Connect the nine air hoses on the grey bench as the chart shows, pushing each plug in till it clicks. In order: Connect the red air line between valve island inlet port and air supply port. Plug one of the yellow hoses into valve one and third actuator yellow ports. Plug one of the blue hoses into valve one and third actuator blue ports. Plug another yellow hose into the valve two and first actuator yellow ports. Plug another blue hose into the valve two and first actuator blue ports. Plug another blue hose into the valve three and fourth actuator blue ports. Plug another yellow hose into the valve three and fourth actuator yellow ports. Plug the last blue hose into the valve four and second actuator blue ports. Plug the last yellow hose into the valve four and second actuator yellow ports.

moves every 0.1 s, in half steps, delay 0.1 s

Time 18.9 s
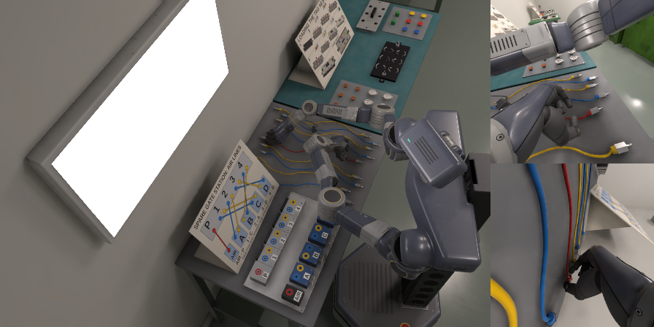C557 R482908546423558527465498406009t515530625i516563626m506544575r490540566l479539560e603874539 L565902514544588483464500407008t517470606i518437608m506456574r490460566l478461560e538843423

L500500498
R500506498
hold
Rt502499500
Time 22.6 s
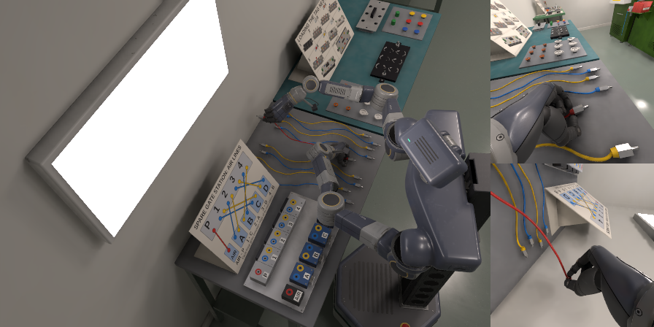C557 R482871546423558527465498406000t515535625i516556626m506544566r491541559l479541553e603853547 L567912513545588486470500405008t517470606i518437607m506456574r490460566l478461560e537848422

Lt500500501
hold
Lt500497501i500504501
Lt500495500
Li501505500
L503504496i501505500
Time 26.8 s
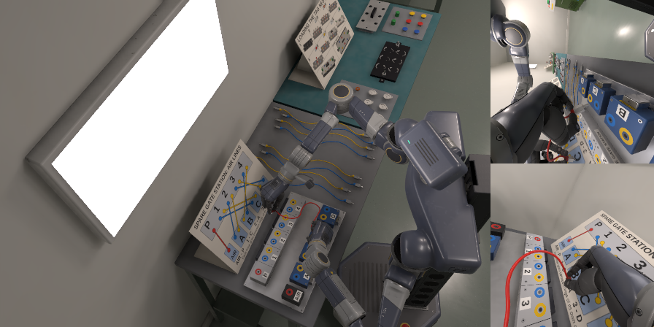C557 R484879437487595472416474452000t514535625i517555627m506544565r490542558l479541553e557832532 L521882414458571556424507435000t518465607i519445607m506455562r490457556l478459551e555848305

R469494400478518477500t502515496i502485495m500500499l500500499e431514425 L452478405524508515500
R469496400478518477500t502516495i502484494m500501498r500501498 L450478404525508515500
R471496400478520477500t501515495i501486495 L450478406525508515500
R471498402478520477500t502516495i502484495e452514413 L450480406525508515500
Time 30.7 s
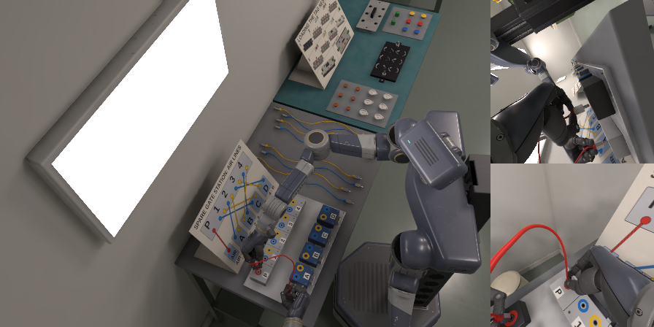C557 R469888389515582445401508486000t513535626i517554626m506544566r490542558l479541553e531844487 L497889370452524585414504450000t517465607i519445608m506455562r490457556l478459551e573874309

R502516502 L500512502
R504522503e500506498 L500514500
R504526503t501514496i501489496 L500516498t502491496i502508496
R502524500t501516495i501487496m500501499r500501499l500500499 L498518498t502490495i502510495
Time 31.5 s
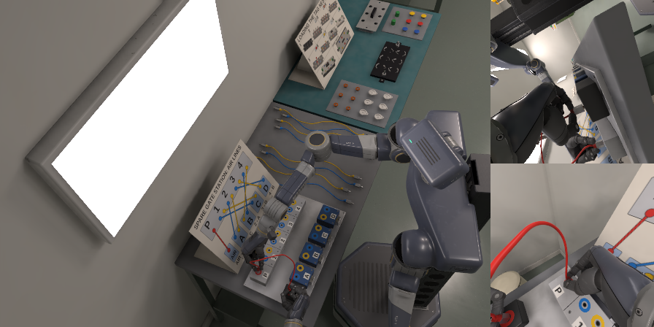C557 R469891388514582444401507486001t515533626i517553626m506545564r490543558l479541552e532845487 L497892370452523585414504450000t517464607i519444608m506455562r490457556l478459551e572875310

R502514500t501523493 L498512500
R500508500t501524493i502484494
R500506498
R502514498
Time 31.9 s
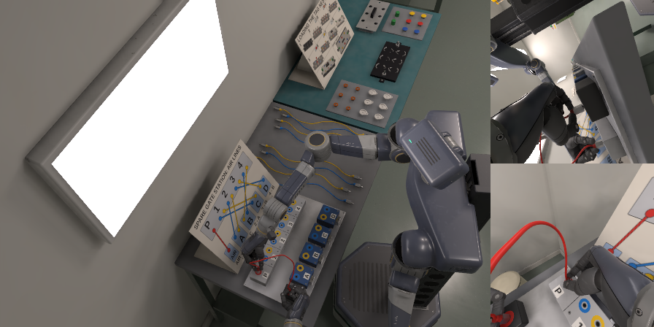C557 R469891388514582444401507486002t515532626i516552626m506545563r489543556l478542551e532845486 L497892370452523585414504450000t517464607i518444608m506455562r490457556l478459551e571875310

R504524501 L496512497
R504528503
R504530503
R504532503 L496516497
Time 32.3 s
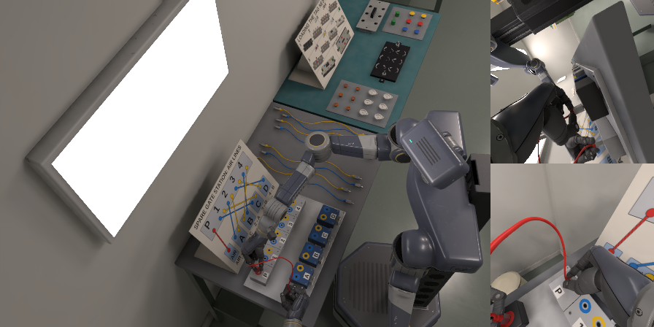C557 R469892388514582444401507486002t516532627i517551626m506545563r489543556l478542551e532846486 L497892370452523585414504450000t517464607i519444608m506455562r490457556l478459551e571875310

R502524498 L497520495
R502516498 L499522496
R500508498 L501518496
R498502498
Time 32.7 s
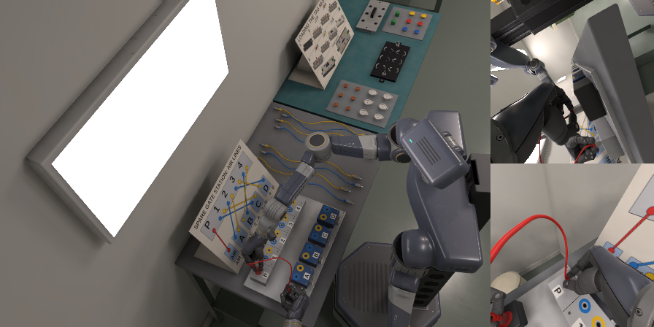C557 R469893388514582444401507486002t517532627i517552626m506545563r489543556l478542551e532847486 L496893370452523585413504450000t517464607i518444608m506455562r490457556l478459551e571875310

R500498498 L503516496
R502496500 L504510501
R504496503 L505504505
R504494503t500520495i502488496r500500499 L505498503
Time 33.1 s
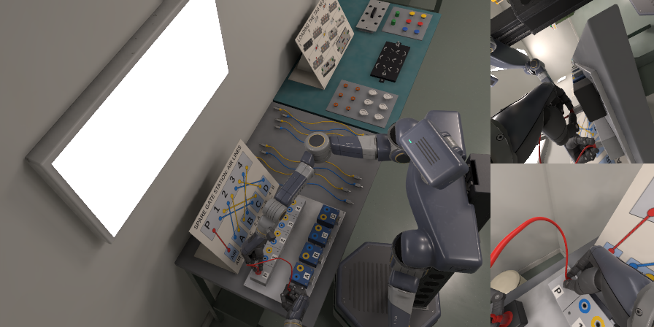C557 R469892388515582445401508486001t516532627i517552626m506545563r489543556l478542551e532846486 L497893370452523585414504450000t517464607i518444608m506455562r490457556l478459551e572876310

R504492503t500516496i501491497 L504496503
R504492503m500500501r500500501l500499501 L504496503
Rt501517495i502490497m500500502 Lt502487492i503513492
Rt501518495i502488496 Lt501488493i502511493
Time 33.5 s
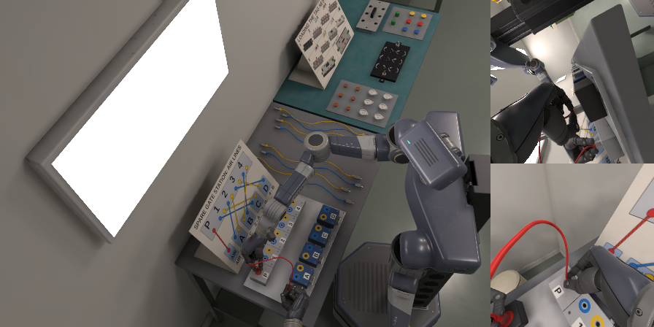C557 R469892388515583445401508486001t515532627i516553626m506545563r490543556l478542551e532846486 L497893370452524584414504450000t517464607i519445608m506455562r490457556l478459551e572875310

R504494503t501519494i502487495m501500500l501500500 Lt502487492i503513492
Rt502519494m500500499r500500499 Lt501489494i501511494
Rt502514496i502492497m500499501r500499501l501500501 Lt500493496i498507495m500501503r500501502l500501501
Rt502503498i500502499m500500506r500498504l500500503 Lt500500499i499498498m500502507r500501503l501502505
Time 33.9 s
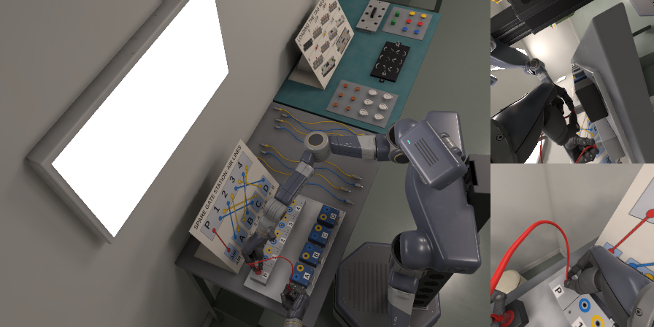C557 R469892388515583445401508486000t514534626i516554626m507545564r490543557l478541552e532846487 L497893370452524584414504450000t518464606i520445608m506455562r490457556l478459551e572875310

Rt501497498i499509499m500500506r500498507l501497505 Lt500505500i499492500m500501506r500502508l501502508
Rt501496498i498510499m500500506r500499506l501498506 Lt500505500i499492500m500500504r500501505
Rt501496499m500500502r500500505 Lt500505500m500500502l500500504
Ri500503500m500500502r500500502 Lt500502500m500500502r500500502
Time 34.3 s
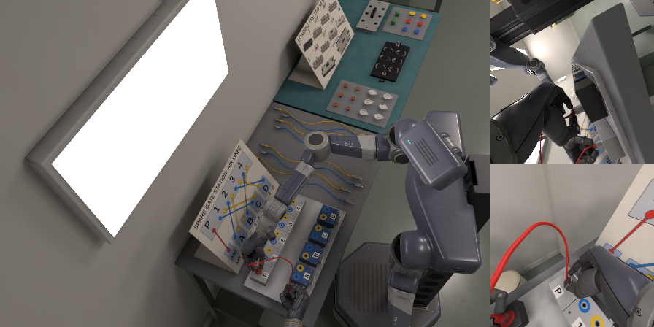C557 R469891388514582445401508486004t514532625i516559625m507544570r490540562l479539556e532845487 L497893370452524585414504450004t517467606i518440608m507456569r490459562l479461557e572875310

Rt500499500m500500502r500500501 Lm500500505
Lr500500502
Lm500500502r500500502
Rm499499501 Lm500500501
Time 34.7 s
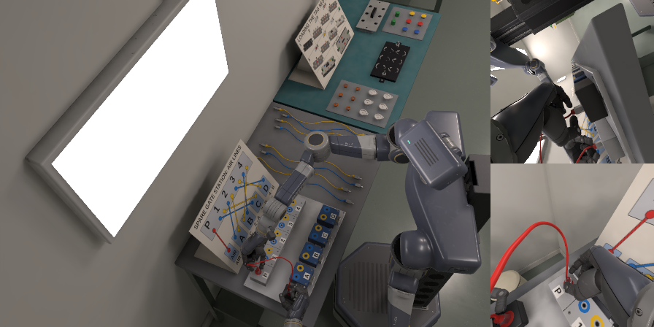C557 R469891388514582445401508486010t515529624i516564625m507544573r490541566l479539559e532845487 L497893370452524585414504450009t517470606i518436608m507457574r490459565l479461559e572875310

R501494504 L505496497
R500488508 L508494491
R499476516e498482508 L514488482
R498464522502498502500e500480512 L519480477498500498500
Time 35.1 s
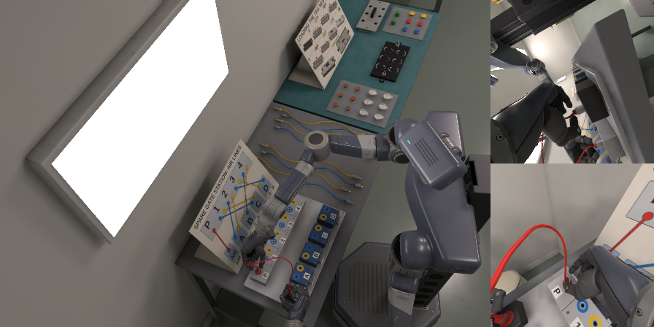C557 R469890389514583445401508486009t515529624i516564625m506543574r490541566l479539559e532845487 L497892369452524585414504450009t517470606i518436608m507457574r490459566l479461559e573875310

R492448529505496505500e500476512 L520462480493498495500
R489434533507496505500e500464512 L518442483490496490500
R485420536513492509500 L511422494487496485500
R484416538516490511500 L505408507484496480500
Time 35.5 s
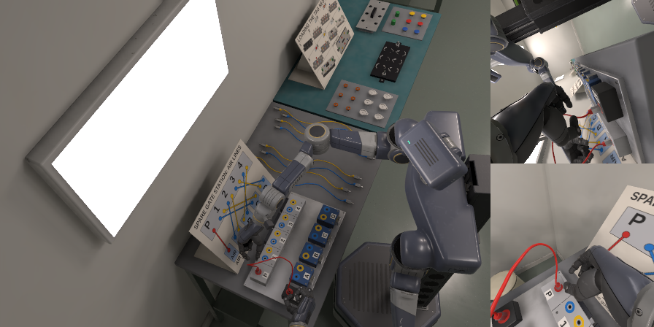C557 R466878396513585450402505483009t515529624i516564625m506543574r490541566l479539559e532839491 L501883364452531582415507448009t517470606i518436608m507457574r490459566l479461559e577871306

R489422545517488516500 L501404516482496478500
R498434553519486516500 L500404520482494476500
R511452566519486516500e514464542 L500410529483496474500
R523470578519488516500e523470560 L501420537483496474500
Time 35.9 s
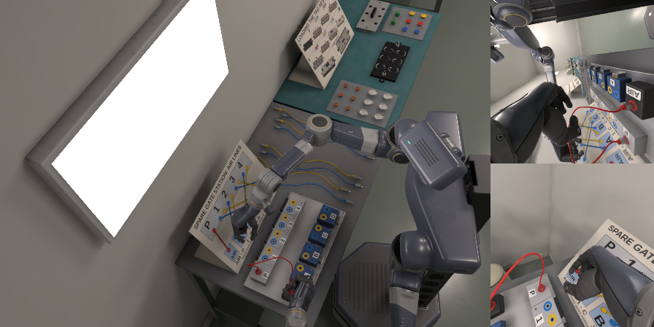C557 R463864405508592461403498476009t515529624i516564625m506543574r490541566l479539559e533829494 L501865366455548576418513444009t517470606i518436608m507457574r490459566l479461559e573856301

R533486588519488516500e531480571 L506442552483496474500
R540496594520486514500e538490577 L513464568485498474500
R542498594520486514500e543494578 L520484586485500473500
R540500594519486516500e548496575 L525502597485500473500
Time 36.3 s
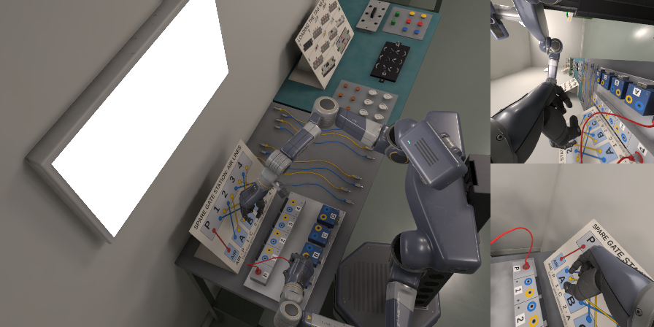C557 R469860423499597475407491466009t515529624i516564625m506543574r490541566l479539559e539824510 L502853377465565567423521440009t517470606i518436608m507457574r490459566l479461559e565841300

R540500594519486516500e555494572 L528510604485500473500
R542500594520488514500 L530510604485502474500
R542500594520488514500 L532508604485502474500
R542500594520488514500e569506563 L534506605485502474500
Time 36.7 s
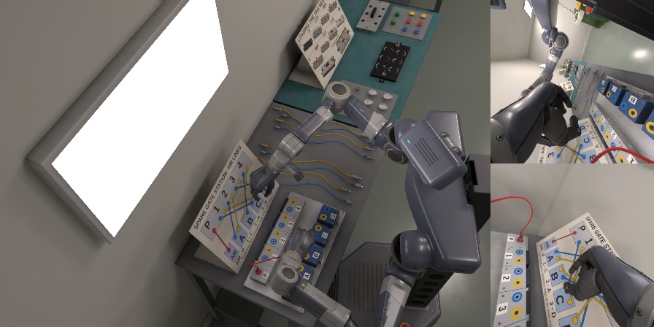C557 R477860444489599489412485455009t515529624i516564625m506543574r490541566l479539559e552823526 L508855398481579558428529437009t517470606i518436608m507457574r490459566l479461559e553834305

R542500594520488514500e574502558 L536504605482504476500
R543498592520486514500e579502553 L538502604482504478500
R543500592522486515500 L541500602482502478500
R545500593522488515500 L541496600480502480500
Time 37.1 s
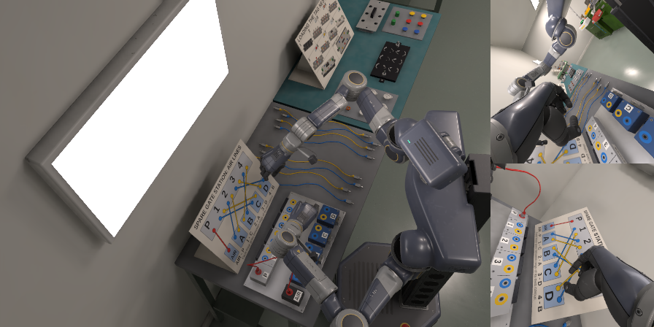C557 R486860465478597502419483444009t515529624i516564625m506543574r490541566l479539559e568824539 L516857420498588547432534435009t517470606i518436608m507457574r490459566l479461559e538825318

R545500591521488516500e591518537 L543494598479502482500
R543500590521488516500e590520528 L545494599479500484500
R538504587522488515500e585526521 L545502593476498485500
R529510581522488515500e578534516 L542514584476498485500
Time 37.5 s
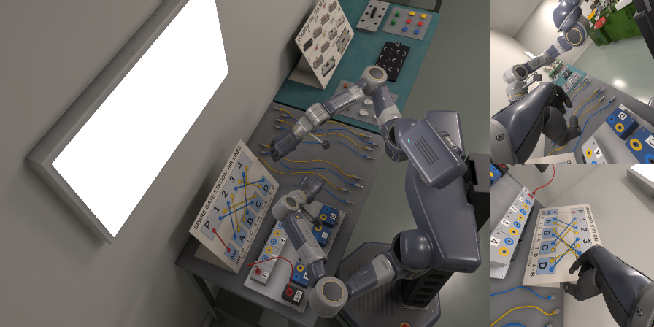C557 R495860489463592516428483433009t515529624i516564625m506543574r490541566l479539559e589828548 L527856444514594530437531429009t517470606i518436608m507457574r490459566l479461559e526817337

R510522571521488516500e556538507 L540532573476496487500
R490534561521488516500e534540503 L538548563474494487500e488492549
R465548550523488517500e506544499 L534560556474492489500e487498587
R449558541523488517500e486546497 L532566553472494488500e488510591
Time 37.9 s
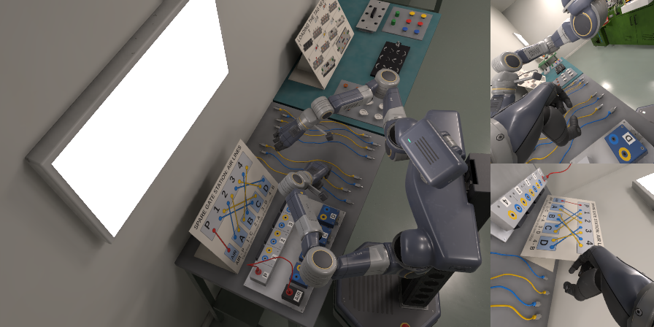C557 R495866505450583526436486424009t515529624i516564625m506543574r490541566l479539559e602836550 L536864460523597512443523421009t517470606i518436608m507457574r490459566l479461559e520813358

R442564535523488517500e478546496 L534570552471492490500
R442566535523488517500e475546493 L535574550471490490500
R442564535521488516500e471546490 L532574551474490489500
R442564533521488516500e470546488 L529574549476490489500
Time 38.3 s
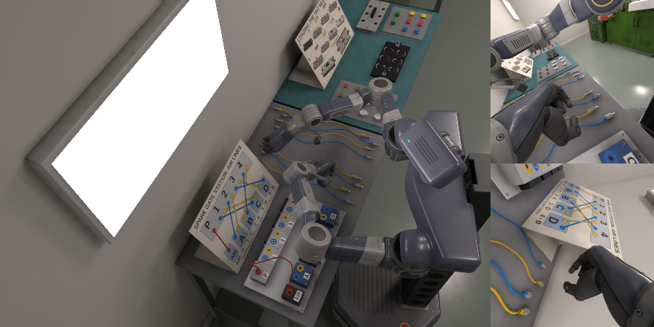C557 R482880514438571534445492417009t515529624i516564625m506543574r490541566l479539559e598846549 L543880471532595492449510414009t517470606i518436608m507457574r490459566l479461559e518816378

R447564528519488516500e470544486 L524574544480492490500
R456560524516490513500 L520572535484494489500
R470550516511494508500 L514560523489496492500
R482538509507496505500 L509546514495496495500
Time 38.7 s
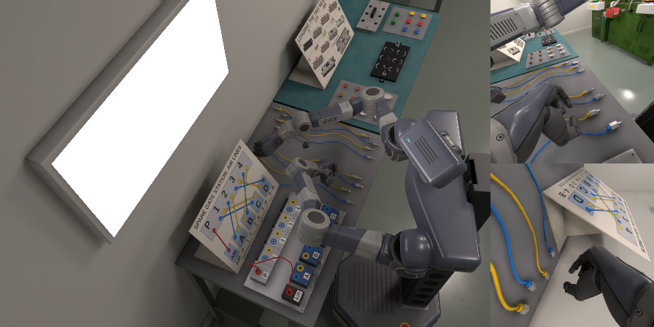C557 R470893520429560537452497412009t515529624i516564625m506543574r490541566l479539559e593855546 L548896480541589480454501411009t517470606i518436608m507457574r490459566l479461559e520826394

R493522503 L505528505
R500512498 L502514498
L500504498
hold
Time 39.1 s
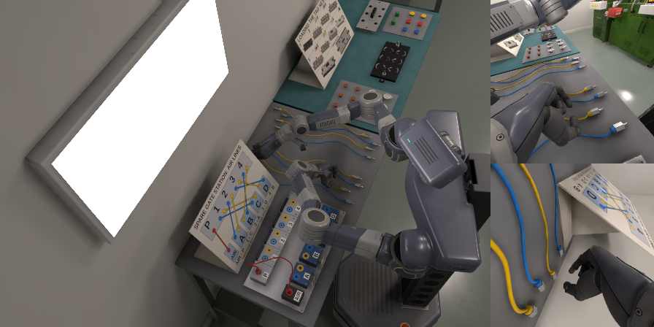C557 R468898521427558537453498412009t515529624i516564625m506543574r490541566l479539559e591860544 L548902481543588479456500410009t517470606i518436608m507457574r490459566l479461559e521831398

hold
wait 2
L503498496
R501498494 L501498494
hold
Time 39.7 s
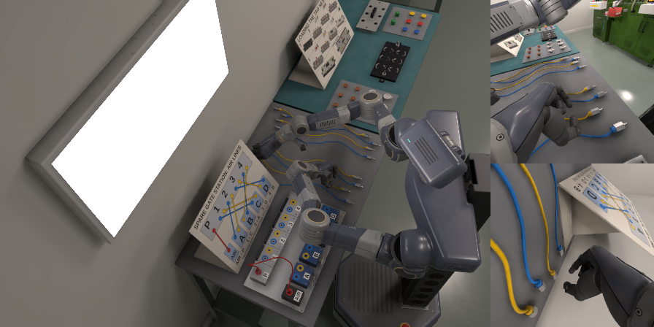C557 R468898521427558537453498412009t515529624i516564625m506543574r490541566l479539559e591860544 L548902481542588479456500410009t517470606i518436608m507457574r490459566l479461559e521831398

R501498494 L501500496
hold
hold
R504514499500498500500
R506532499500496500500
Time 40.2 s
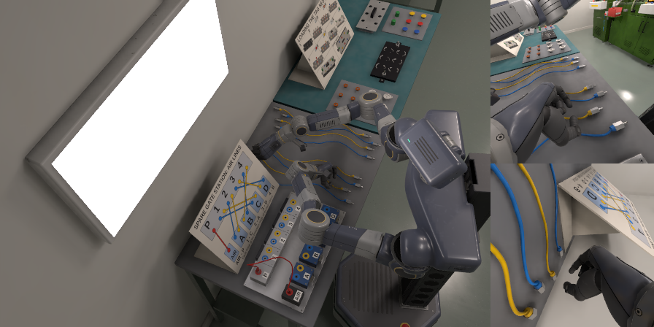C557 R468898521427558537453498412009t515529624i516564625m506543574r490541566l479539559e591860544 L548902481542588479456500410009t517470606i518436608m507457574r490459566l479461559e521831398

R506542499500496500500e502532488
R505540497e500528488
R502528498e500522490
R503514496e499512494
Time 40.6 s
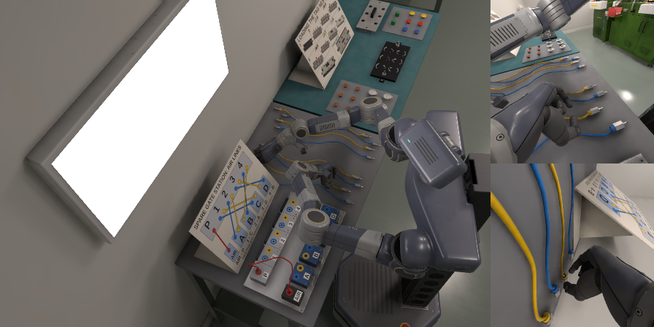C557 R469907521427558535455498411009t515529624i516564625m506543574r490541566l479539559e592866542 L548902481542588479456500410009t517470606i518436608m507457574r490459566l479461559e521831398

Re499506496
R502500498
Rt501503499i500498499
R500500498500498500500t501507498i500494498m500500497r500500498l500501498
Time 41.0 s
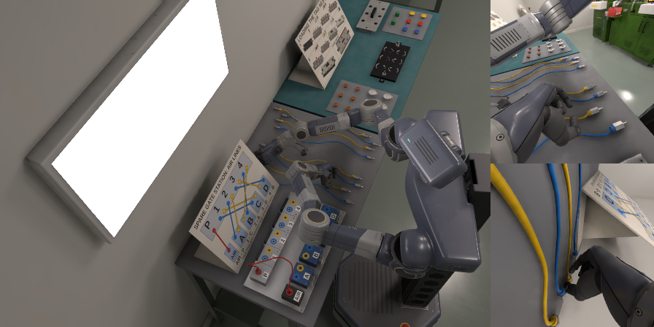C557 R469909521426558535455498410009t514530624i516564625m506543574r490541566l479539559e592868541 L548902481542588479456500410009t517470606i518436608m507457574r490459566l479461559e521831398

Rt501505499i500496499r500500497l501500497
Rm501500497l501500497
Rt501501500i500499500m500500497r500500497l501500498
Rt501503500i500497500m500500497r500500497l500500498
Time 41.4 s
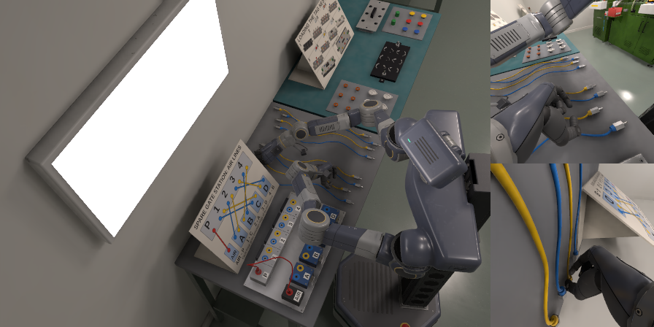C557 R469909521426558535456498410002t514534623i516560624m506543571r490540563l479539556e592868540 L548902481542588479456500410009t517470606i518436608m507457574r490459566l479461559e521831398

Rt501505499i500496499m500500497l500500498
Rt501506499i501494499m500500497r500500497l500501498
R502498498t501507498i501493498m500500497l500501498
Rt501508497i501491497m500500497r500501497l500501498
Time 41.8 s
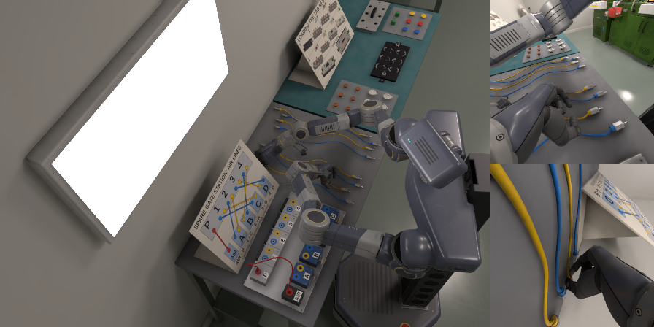C557 R469909521426558535456498410000t515536623i516558624m506544568r490540560l479539554e592868540 L548902481542588479456500410009t517470606i518436608m507457574r490459566l479461559e521831398

Rt501509497m500500497l500501498
R500494498t501505499i501495499
R500492498t500501500i500498500m500501499r500502499
R503484496m500501500r500501500l500500501
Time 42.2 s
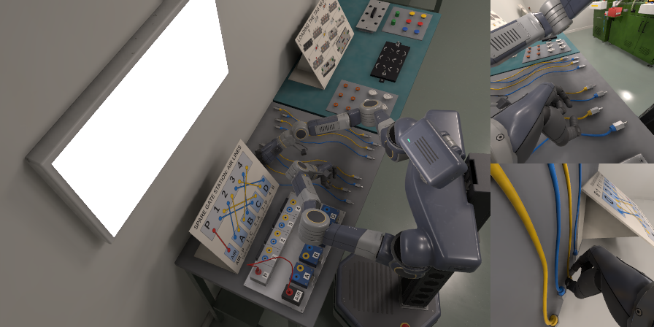C557 R469908521426558535456498410000t515537623i516558625m506544564r490541557l478541551e592868541 L548902481542588479456500410009t517470606i518436608m507457574r490459566l479461559e521831398

R503476496t500503500i500497499m500501501r500501501
R502464498m500500502e495472513
R500450498r500500501l501500501
R500432498t501504499i501496499
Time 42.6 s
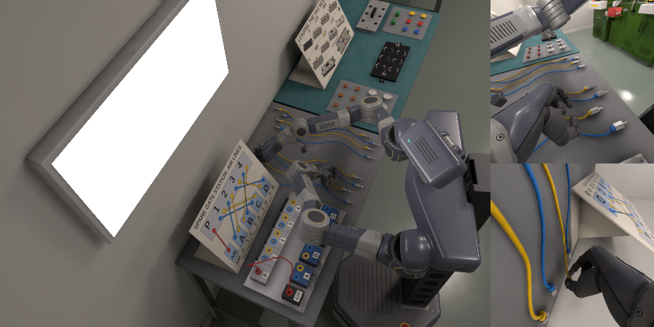C557 R469904521426558535456498410000t515536624i516558625m507545565r490543558l478541552e592865542 L548902481542588479456500410009t517470606i518436608m507457574r490459566l479461559e521831398

R500418498
R503410496e495446515
R503408496e495438515
R500414498
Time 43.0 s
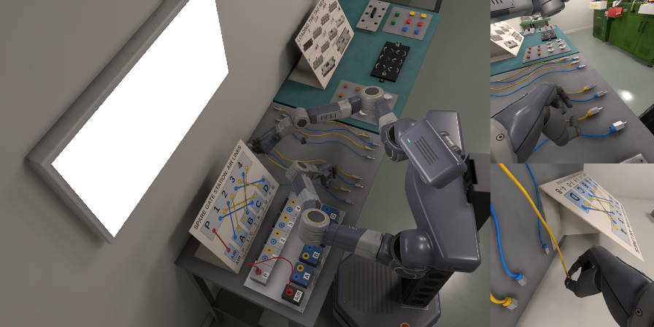C557 R469888521426558535456498410000t515537624i516558625m507544566r490542558l479541553e591854546 L548902481542588479456500410009t517470606i518436608m507457574r490459566l479461559e521831398

R500428498
R501450496
R503472496
R503486496
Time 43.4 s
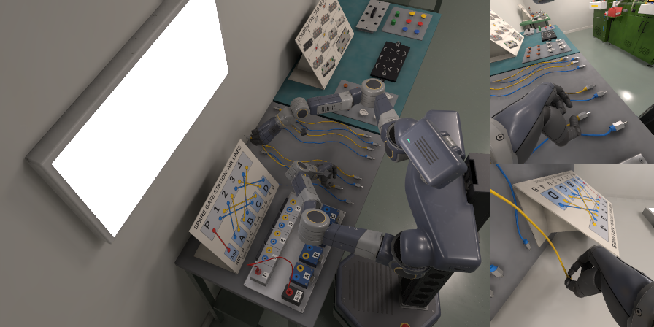C557 R469872521426558535456498410000t515537624i516558625m507544566r490542558l479541553e591846548 L548902481542588479456500410009t517470606i518436608m507457574r490459566l479461559e521831398

hold
R500498498
hold
hold
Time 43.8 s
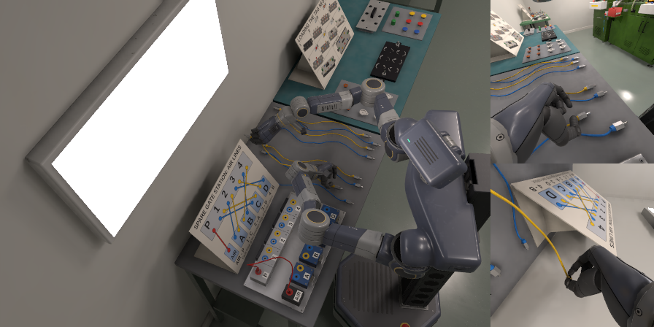C557 R469871521426558535456498410000t515537624i516558625m507544566r490542558l479541553e591845548 L548902481542588479456500410009t517470606i518436608m507457574r490459566l479461559e521831398

L505516493500494500500
L510532490500488500500
L508542489500488500500
L505540493500492500500
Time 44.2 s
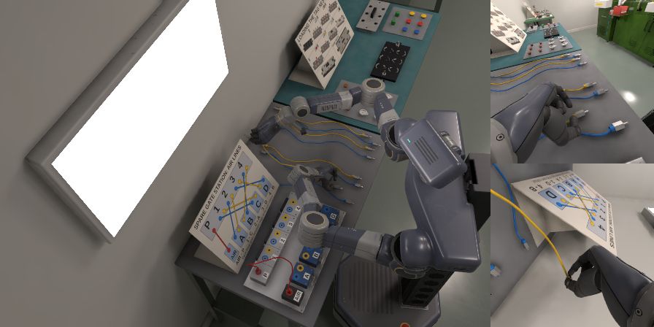C557 R469871521426558535456498410000t515537624i516558625m507544566r490542558l479541553e591845548 L549907480543588481461500408009t517470606i518436608m507457574r490459566l479461559e520832396

L503530496
L502516498
L502506498
hold
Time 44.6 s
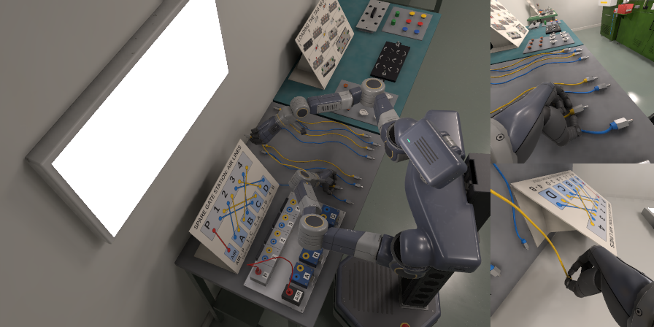C557 R469871521426558535456498410000t515537624i516558625m507544566r490542558l479541553e591845548 L549912480544588483463500407009t518470606i518436608m507457574r490459566l479461559e520836396

L503502496
Li500501500
Lt500496500i501504500
Lt500495500i501505500
Li500505500
Li500505500
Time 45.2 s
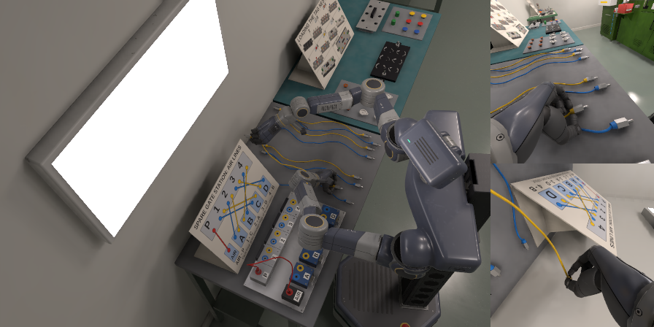C557 R469871521426558535456498410000t515537624i516558625m507544566r490542558l479541553e591845548 L549912480544588482463500407005t518468606i518439608m507457574r490459566l479461559e520836396

Li500504500
Lt499501499i500502499
Lt500494497i501507497m500500497r500500498l500500498
Lt500488494i502511494r500500497
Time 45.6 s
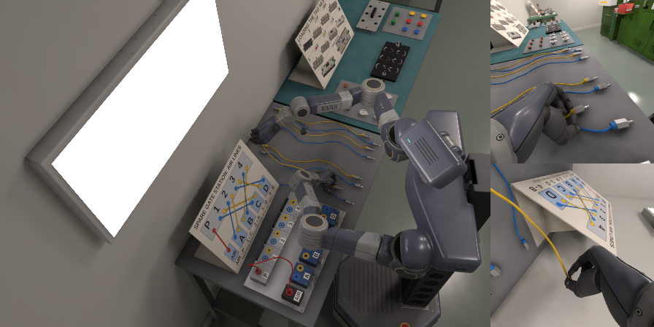C557 R469871521426558535456498410000t515537624i516558625m507544566r490542558l479541553e591845548 L549912480544588483463500407002t518466606i519443607m507457574r490459566l479461559e520836396

Lt501486493i503512493m500500497l501500497
Li503512493m500500497r500500497
Lt501487493m500500497r500500497l501499498
Lm500500497r500500497l500500498
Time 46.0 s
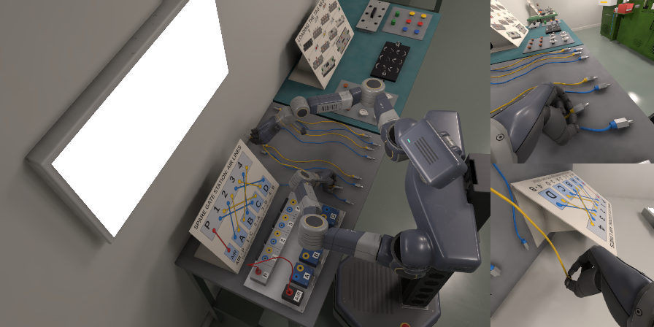C557 R469871521426558535456498410000t515537624i516558625m507544566r490542558l479541553e591845548 L549912480544588483463500407000t518465606i519445607m507457571r490459563l479461556e520836396

L503498496i503512493m500500497r500500497l500500498
R505498497 L503496496
R509498494498502500500 L502492498t500488494i502511494m500500497r500499497l500499498
R519498487495504497500 L502486498t500492497i501507497m500500497l500499498
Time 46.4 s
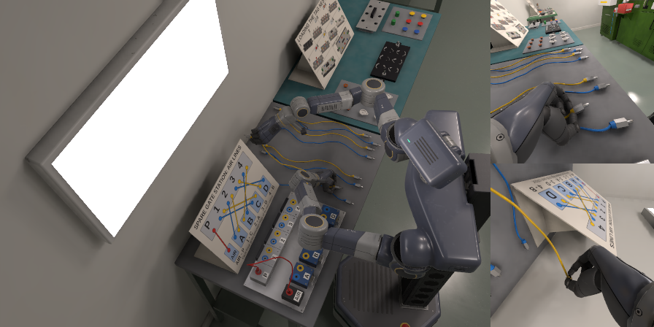C557 R469871521426558535456498410000t515537624i516558625m507544566r490542558l479541553e591845548 L549912479544588482463500407000t518465606i519445607m507457567r490460559l479460554e520836395

R531498480491506492500e513478505 L503478496502500502500t500494497i501506498l500499498
R547500471486510489500e523468507 L499470494505502505500m500499498r499499498
R558500465482514486500 L500462490508504510500l500499499
R565500460479516484500 L499456484514506513500i501507497m500499499r499499499
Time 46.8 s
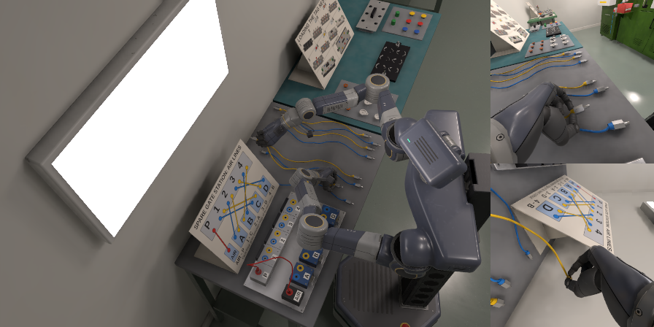C557 R477872516432565534450493413000t515537624i516558625m507544566r490542558l479541553e595841549 L549907479541590484462501408000t517465606i519445608m507456563r490458556l478459551e519833394

R568500458477516481500t500505498i500494498 L498454479519506518500
R568502458477516481500t501506498i501493498m500500499r500500499l500500499 L497456475524508521500
R566500458475516483500t501508498i501492498m500500498e528484502 L497456473528510522500
R558500455475518483500t500506498i501493498r499501498l500501499e516484499 L496458471528512522500
